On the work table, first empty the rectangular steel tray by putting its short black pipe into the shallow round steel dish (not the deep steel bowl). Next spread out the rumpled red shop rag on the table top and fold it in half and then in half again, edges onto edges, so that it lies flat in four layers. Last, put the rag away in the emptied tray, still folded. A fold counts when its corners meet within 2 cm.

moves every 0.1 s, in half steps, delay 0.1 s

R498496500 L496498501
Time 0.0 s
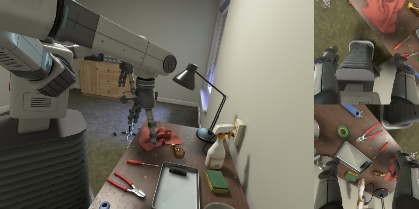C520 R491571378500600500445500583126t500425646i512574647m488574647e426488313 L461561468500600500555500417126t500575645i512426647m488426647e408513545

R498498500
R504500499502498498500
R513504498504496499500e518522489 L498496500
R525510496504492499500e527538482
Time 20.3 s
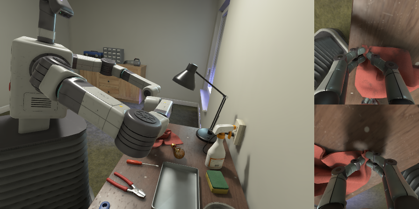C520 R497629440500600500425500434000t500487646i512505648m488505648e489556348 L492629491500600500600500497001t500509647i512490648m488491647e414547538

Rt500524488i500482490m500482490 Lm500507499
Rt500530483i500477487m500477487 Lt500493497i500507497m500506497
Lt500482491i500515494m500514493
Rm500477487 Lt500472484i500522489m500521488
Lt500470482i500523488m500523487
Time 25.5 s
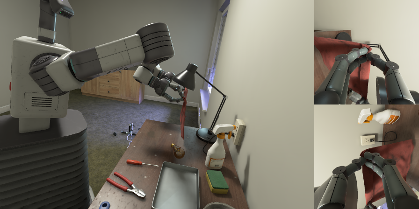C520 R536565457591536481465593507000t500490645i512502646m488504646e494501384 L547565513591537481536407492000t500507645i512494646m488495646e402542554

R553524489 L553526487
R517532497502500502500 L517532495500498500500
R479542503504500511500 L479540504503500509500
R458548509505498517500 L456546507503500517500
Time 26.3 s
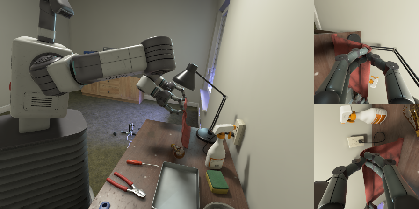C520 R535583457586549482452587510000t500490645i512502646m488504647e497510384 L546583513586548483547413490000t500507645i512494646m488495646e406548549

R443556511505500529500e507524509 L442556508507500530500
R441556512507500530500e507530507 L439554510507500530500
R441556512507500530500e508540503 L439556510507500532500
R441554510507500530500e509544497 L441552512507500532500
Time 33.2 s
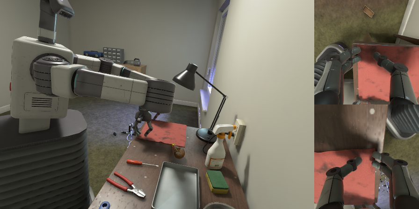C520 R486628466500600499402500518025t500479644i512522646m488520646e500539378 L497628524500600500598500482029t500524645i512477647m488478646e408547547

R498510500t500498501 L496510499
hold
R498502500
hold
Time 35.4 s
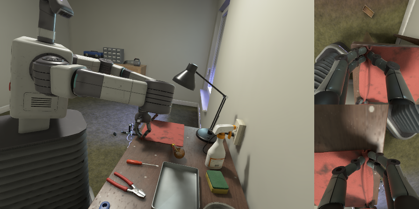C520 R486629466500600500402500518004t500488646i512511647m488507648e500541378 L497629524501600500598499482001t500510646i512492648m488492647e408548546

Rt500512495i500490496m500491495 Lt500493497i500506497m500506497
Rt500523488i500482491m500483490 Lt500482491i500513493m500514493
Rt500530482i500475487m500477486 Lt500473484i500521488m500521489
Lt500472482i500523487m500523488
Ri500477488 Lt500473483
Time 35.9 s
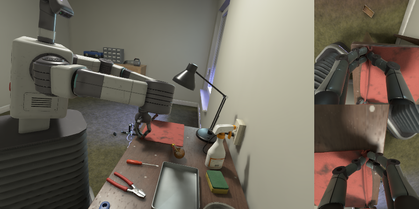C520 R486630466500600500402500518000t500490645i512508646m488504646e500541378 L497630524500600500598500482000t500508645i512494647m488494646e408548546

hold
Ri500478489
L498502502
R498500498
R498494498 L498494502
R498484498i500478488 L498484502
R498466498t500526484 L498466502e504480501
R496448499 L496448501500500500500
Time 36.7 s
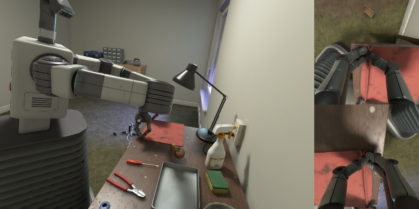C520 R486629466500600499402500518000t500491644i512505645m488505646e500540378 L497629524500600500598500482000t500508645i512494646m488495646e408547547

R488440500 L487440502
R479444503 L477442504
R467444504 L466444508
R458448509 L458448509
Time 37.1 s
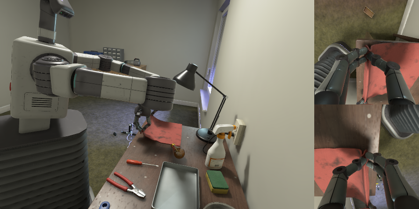C520 R484618466501600500402501518000t500491644i512505645m488505646e500536376 L495618524500600500598500482000t500508645i512494646m488495646e406541550

R452448508 L452448510
R454452508e501478518 L454450510
R464464506 L464462506
R475476502 L475474504
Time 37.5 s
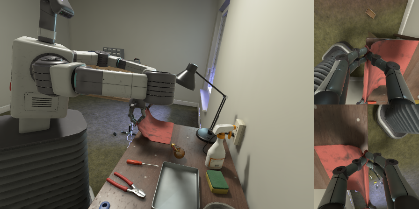C520 R475607468501600500402501518000t500491644i512505645m488505646e500531379 L486607526501600500598499482000t500508645i512494646m488495646e397534559

R488488500
R496494499 L496494501
hold
hold
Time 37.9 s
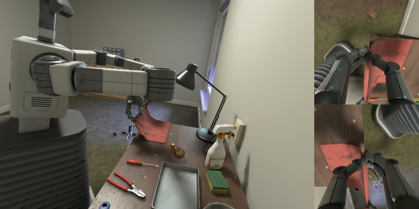C520 R473605468501600499402501518000t500491644i512505645m488505646e500530380 L484605526500600500598500482000t500508645i512494646m488495646e396534559

R498498498 L500496500
R509498497500500498500 L509498497500500498500
R523500494499500496500 L523500494499500494500
R547504488497500491500 L544504489498498489500
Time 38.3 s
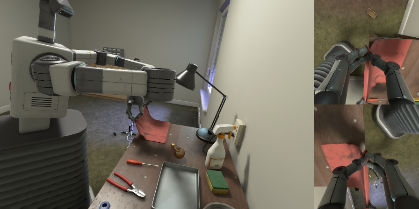C520 R475605468502600499402502518000t500491644i512505645m488505646e500530379 L486605526502600500598498482000t500508645i512494646m488495646e397534558

R562508484498498487500 L559506486498498487500
R572514482498498486500 L568514483498498486500
R572522482498498486500 L570524484498498486500
R568532483498500487500 L566534485498500487500
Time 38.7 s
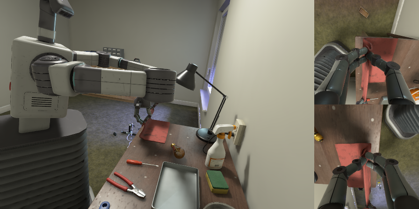C520 R488607465510600498402510517000t500491644i512505645m488505646e500530376 L498607523510600498598490483000t500508645i512494646m488495646e402536554

R561540486498500487500 L559540486498500487500
R551542488497500491500 L548542490
R540542491499500494500e501510504 L538540492499500494500
R528540493 L527536495
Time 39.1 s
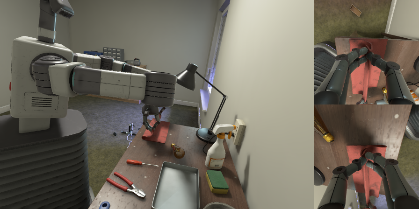C520 R500616462516599497403516516000t500491644i512505645m488505646e500532374 L511616521516599497597484483000t500508645i512494646m488495646e410542545

R519534495 L519534495
R513524496 L511524498
R507514497 L504516499
hold
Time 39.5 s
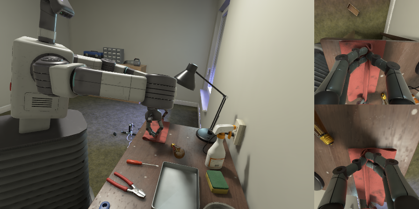C520 R505623461517598497403517517000t500491644i512505645m488505646e500534374 L515623520517599497597483483000t500508645i512494646m488495646e414547539

R498500500
L498496502
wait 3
L496496499
hold
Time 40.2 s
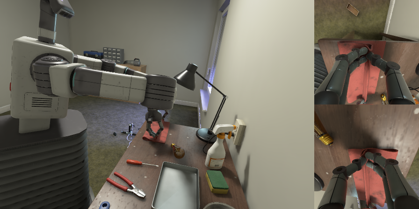C520 R505624461517598497403518516000t500491644i512505645m488505646e500535374 L515624519517599497597483483000t500508645i512494646m488495646e414547538

hold
R490490500 L489488502
R481480503 L479480504
R466464506 L466464508
R452452508 L452454510
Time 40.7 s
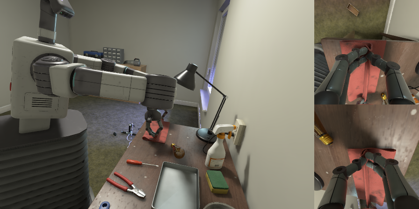C520 R503622461517598497403518516000t500491644i512505645m488505646e500534374 L513621520517599497597483483000t500508645i512494646m488495646e411545543

R441446510 L443448511
R437448510 L437450511
R437454510 L437454511
R441460510 L439458512
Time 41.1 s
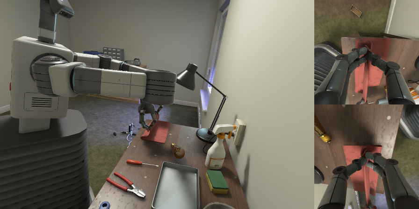C520 R493613463517598497403518516000t500491644i512505645m488505646e500531375 L503613522517598497597482483000t500508645i512494646m488495646e404540552

R454470506 L452468508
R469478505 L466478506
R484488501 L484488501
hold
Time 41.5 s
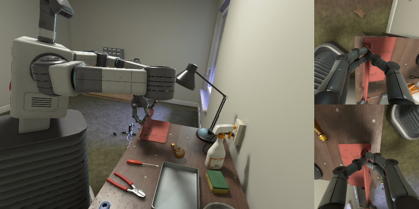C520 R484606465518598497403518517000t500491644i512505645m488505646e500529379 L493606523517598497597482483000t500508645i512494646m488495646e396537559

hold
hold
hold
hold
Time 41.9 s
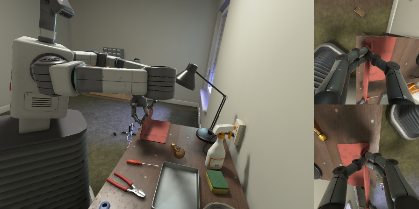C520 R483606465517598497403518516000t500491644i512505645m488505646e500529379 L493606523517599497597483483000t500508645i512494646m488495646e396537560

hold
R511498498500500502500 L508498499502500502500
R523500494501500504500e498498487 L521498497501500504500
R542506491501500506500 L536504492501500506500
R557512489501500506500 L548512490501500504500
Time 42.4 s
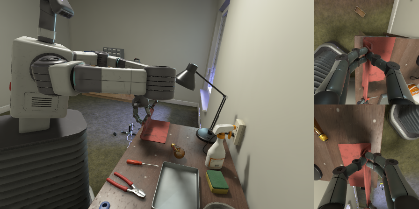C520 R486606464515599497403515516000t500491644i512505645m488505646e500529377 L496606523515599497597485483000t500508645i512494646m488495646e398537557

R559528488500500502500 L551530488500500500500
R553540489499500496500 L544542491499500494500
R538548492499500492500 L533546496
R527544495 L523542498501500494500
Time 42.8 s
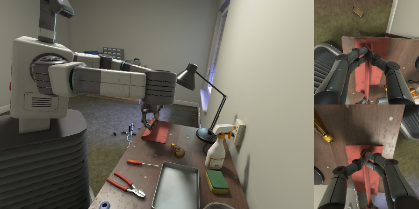C520 R498613462515599497403515516000t500491644i512505645m488505646e500531374 L506614521515599497597485483000t500508645i512494646m488495646e407540549

R517540495499500496500 L515538496
R513536496 L509536497
R506526499 L506526499
R502516498 L502516500
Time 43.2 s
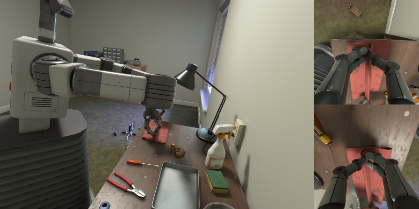C520 R503622461517598496403517516000t500491644i512505645m488505646e500535374 L510622520516599497597483483000t500508645i512494646m488495646e410545544

R500506500
hold
L498496502
hold
hold
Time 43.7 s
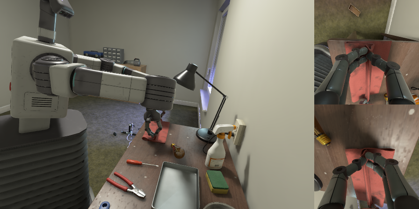C520 R503624461517598496403518516000t500491644i512505645m488505646e500536375 L510624520517599497597483483000t500508645i512494646m488495646e411547543

R496496499 L496494499
R490490500 L490488500
R479480503 L481480503
R462466506 L466468508
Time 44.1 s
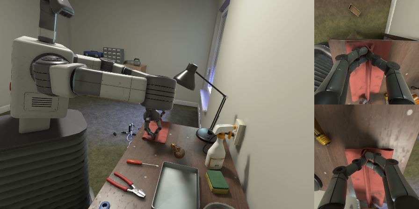C520 R502623461517598496403517516000t500491644i512505645m488505646e500536375 L510623520517599497597483483000t500508645i512494646m488495646e410546544

R448456509e502480513 L454458510
R435456511e503480519 L441456512
R431462510e502486523 L433460513498500500500
R434470509e502492525 L433468513
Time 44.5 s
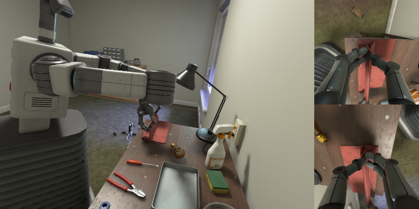C520 R491615463517598497403518516000t500491644i512505645m488505646e500532377 L500615522517598498597483483000t500508645i512494646m488495646e403542552

R446472509 L445472511
R479482503 L479484503
R517492497 L517492497
R548506490 L548506490
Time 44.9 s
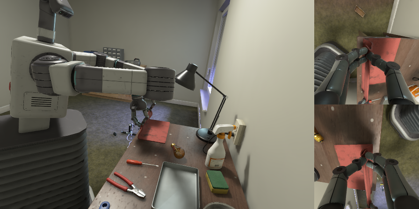C520 R484611465518598496403518516000t500491644i512505645m488505646e500530380 L492611523517598497597482483000t500508645i512494646m488495646e395539560

R563520487 L563518487
R563532487 L561530488
R553536489 L552536491
R540536493 L539538495
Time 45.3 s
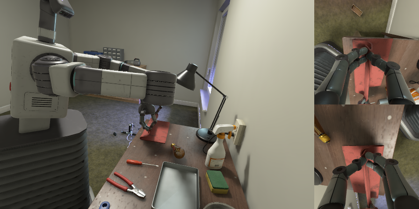C520 R496616463517599496403517516000t500491644i512505645m488505646e500532376 L505616521516599496597483483000t500508645i512494646m488495646e405542551

R530534493 L529534495
R519526497 L517526497
R509516497 L509514497
L502506500
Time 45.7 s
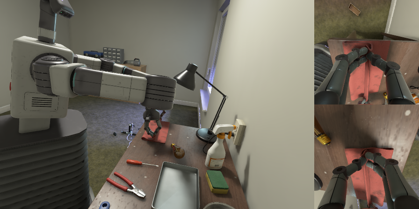C520 R502623462517598496403517516000t500491644i512505645m488505646e500535375 L511623520516599497597483483000t500508645i512494646m488495646e411546543

hold
hold
R498498500
Ri500482490m500478488 Lt500474484i500521488m500520489
Rt500515491i500492495m500489493 Lt500484491i500511494m500510494
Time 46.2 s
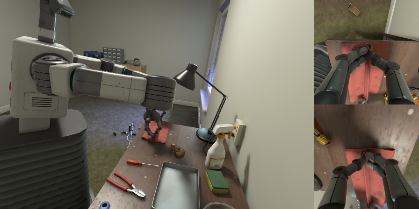C520 R503624461517598496403518516000t500491644i512505645m488505646e500536375 L511624520517599497597483483000t500508645i512494646m488495646e411547543

Rt500494499i500511500m500510499 Lt500506498i500491499m500490499
Rt500479501i500523501m500522500 Lt500522501i500478501m500477501
Rt500475502i500526502m500526501 Lt500525502i500475501m500475501
Ri500518501 Lt500520502i500480501
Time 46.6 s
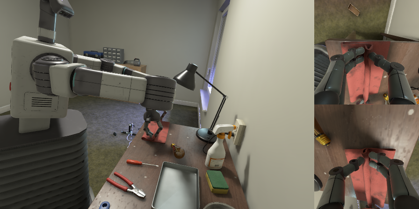C520 R503624461517598496403518516030t500476645i512523646m488522646e500536375 L511624520517599497597483483030t500524645i512478647m488477647e411547543

Rt500492500i500508500m500509500 Lt500508500i500491500m500492500
Rt500499500 Lt500501500i500498500
hold
hold
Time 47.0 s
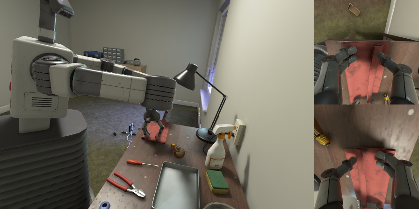C520 R503624461517598496403518516046t500468645i512531646m488531646e500536375 L511624520517598497597483483046t500532645i512469647m488469647e411547543

hold
hold
L498496500
R500496500 L500496500
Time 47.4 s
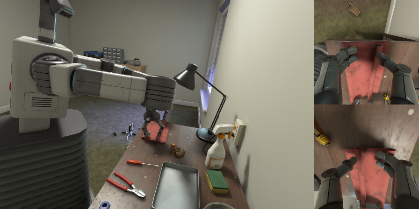C520 R503624461517598496403518516045t500468645i512531646m488531646e500536375 L511624520517598497597483483045t500531646i512469647m488469647e411547543

R504496499 L504498499
R513498498 L511498498
R519500497 L517500497
R523500496 L521500496
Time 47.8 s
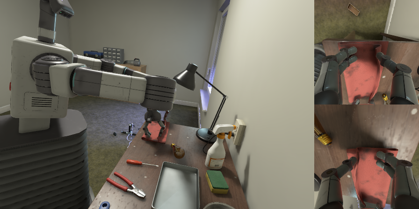C520 R505624461517598496403518516045t500468645i512531646m488531646e500536374 L514624520517599497597483483045t500531646i512469647m488469647e412547541

R523500496 L523500496
R523500496 L523498496
R523500494e501496504 L523500496
R523498496 L521500496
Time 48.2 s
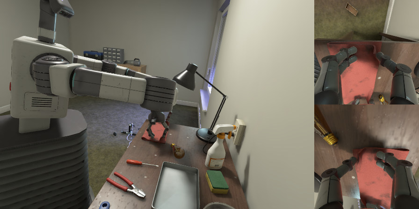C520 R510625460517598496403517516045t500468645i512531646m488531646e500536373 L519625519517599497597483483045t500531646i512469647m488469647e417548534

R523498498 L521498496
R516494499 L514492498
R507488497 L504488499
R488476498500498500500 L487478502502504498500
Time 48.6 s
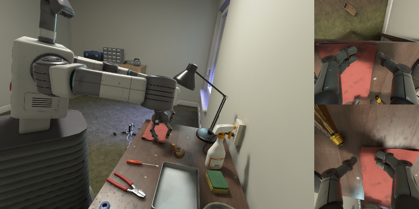C520 R515625460517598496403517516045t500468645i512531646m488531646e500535373 L524625518517599497597483483045t500531646i512469647m488469647e421549526

R472468497500492500500 L473470503502510500500
R463468490500478502500 L468472507502522500500
R463472477497462504500 L475478504504536503500
R468478464495450505500 L483484503506550503500
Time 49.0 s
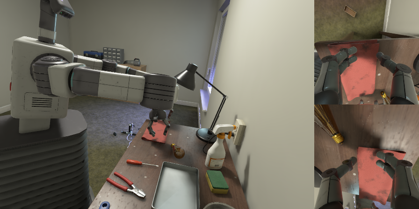C520 R509619458516599498402517506045t500468645i512531646m488531646e499534370 L519620519516599497595483472045t500531646i512469647m488469647e418547533

R471482458495444505500 L490490500505556505500
R471484456495440507500 L489494502505560505500
R471482458495438507500 L490494500505560505500
R471480458495438507500e484494453 L489494504506562503500
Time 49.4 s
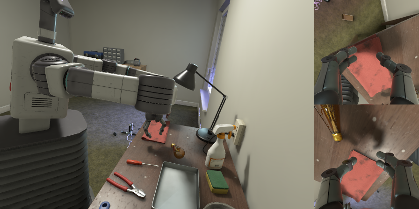C520 R504616449512599501407512466045t500468645i512531646m488531646e497532360 L518619519511599495576488436045t500531646i512469647m488469647e418546533

R471480458497438506500e482490454 L489494502506562503500
R471482458497438506500 L489494502505562505500
R471484458495440505500 L490494500507560505500
R473484459495440507500 L489494502508560503500
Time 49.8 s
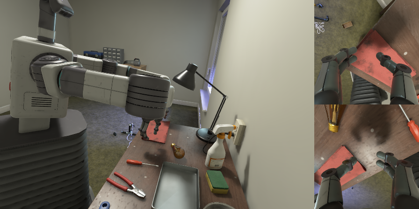C520 R498613441508600503431507428045t500468645i512531646m488531646e493531349 L516618520505600495541493409045t500531646i512469647m488469647e419545529

R473482459495440507500 L489494504506560503500
R472482461495442505500 L489494502506556503500
R476484465495448505500 L490492500506552503500
R480488472495460505500 L492494501504540503500
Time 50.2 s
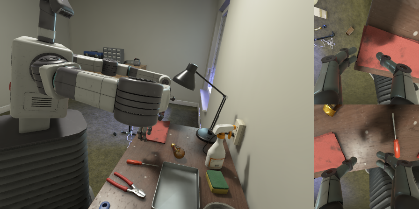C520 R492610432503600502467502406045t500468645i512531646m488531646e488531340 L515617520501600498501498400045t500531646i512469647m488469647e420545527

R487492482497472504500 L494496501502528502500
R491494492 L494496501502514500500
R496496499500496500500 L494496501
hold
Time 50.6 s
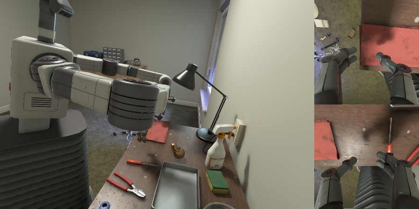C520 R490609429500600500483500401045t500468645i512531646m488531646e486532337 L514617520500600500483500401045t500531646i512469647m488469647e421544526

R498496500
hold
hold
hold
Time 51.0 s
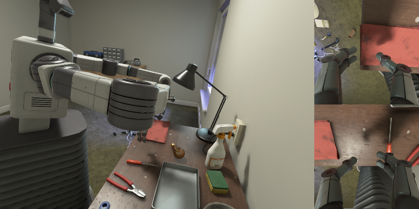C520 R490608429500600500483500401045t500468645i512531646m488531646e486532336 L514617521500600500483500401045t500531646i512469647m488469647e421544527

L494496499
hold
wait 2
L494500499t500497500i500503500m500503500
L494506499t500495500i500505500m500505500
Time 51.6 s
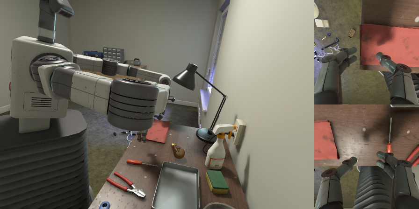C520 R490608429500600500483500401045t500468645i512531646m488531646e486532336 L514617520500600500483500401045t500531646i512470647m488469647e421544527

L494516499t500495500i500506500
L494522497t500495500i500505500m500505500
L494528497t500497499i500503499m500502499
L494530499t500489497i500508498m500508498
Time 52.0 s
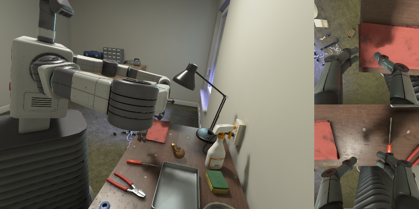C520 R490608429500600500483500401045t500468645i512531646m488531646e486532336 L514621520500600500483500401033t500525646i512476647m488475646e421546526

L494530499t500498500i500502500m500501500
L494526499t500494499i500505499m500505500
L496520499t500504501i500497501m500498501
L496512499t500504501m500499501
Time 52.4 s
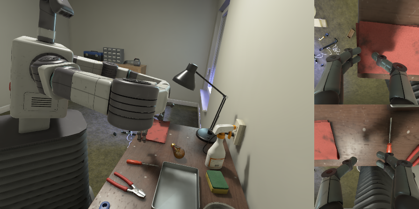C520 R490608429500600500483500401045t500468645i512531646m488531646e486532336 L514628520500600500483500401023t500520644i512480646m488479646e421549524

hold
Lt500504501i500497501m500498501
R498498502 Lt500504501
Lt500504501i500497501m500497501
Lt500500501i500502500m500501501
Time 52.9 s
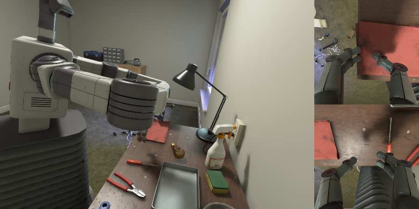C520 R490608429500600500483500401045t500468645i512531646m488531646e486532337 L514629520500600500483500401027t500522645i512478647m488479646e421550523

Lt500497501i500505500m500504501
hold
Lt500496500i500505500m500505500
Lt500495500i500505500m500506500
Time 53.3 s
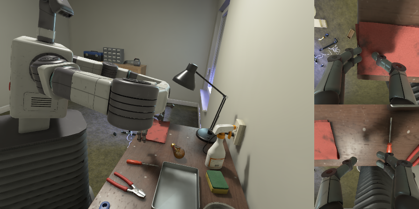C520 R490608429500600500483500401045t500468645i512531646m488531646e486532337 L514629520500600500483500401022t500520646i512481647m488482647e421550523

Lt500495500i500505500m500506500
Lt500495500i500505500m500505500
Lt500495500i500505500m500506500
Lt500494500i500505500m500506500
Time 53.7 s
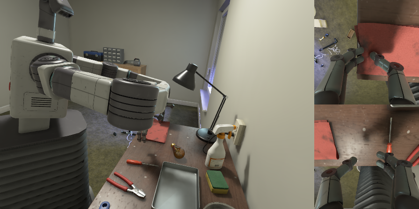C520 R490609429500600500483500401045t500468645i512531646m488531646e486532337 L514629520500600500483500401010t500515646i512487647m488488647e421550523

Lt500494500i500505500m500506500
Lt500494500i500506500m500506500
Lt500499499i500506499m500507499
Li500507499m500507499
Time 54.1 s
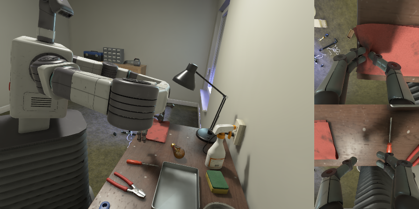C520 R490608429500600500483500401045t500468645i512531646m488531646e486532337 L514629520500600500483500401005t500513647i512490648m488491648e421550523

Li500507499m500508499
Li500507499m500503499
Lt500497499i500503499m500503499
Lt500486494i500510495m500511495
Lt500475488i500518490m500519490
